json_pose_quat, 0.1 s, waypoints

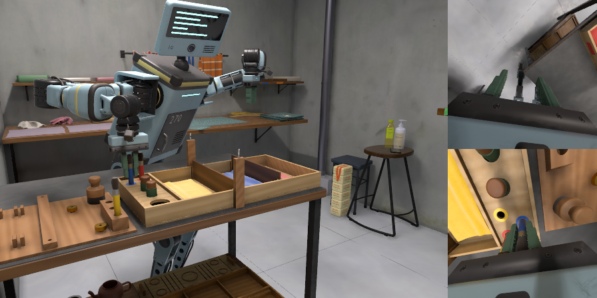R 253 -559 81, 0 0 -100, -59 -81 0, 18. L 402 165 257, 0 0 -100, -2 -100 0, 60. Base. Camera 927 -1371 377, -39 90 -21, 92 40 -1
{"right": {"position": [0.253, -0.559, 0.081], "rotation": [0.001, 0.951, -0.309, -0.001], "gripper": 0.018}, "left": {"position": [0.402, 0.165, 0.257], "rotation": [0.001, 1.000, -0.009, -0.001], "gripper": 0.060}, "base": [0.000, 0.000, 0.000]}

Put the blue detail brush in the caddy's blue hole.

{"right": {"position": [0.253, -0.559, 0.077], "rotation": [0.002, 0.951, -0.309, 0.000], "gripper": 0.015}, "left": {"position": [0.403, 0.165, 0.257]}, "base": [-0.001, 0.000, 0.000]}
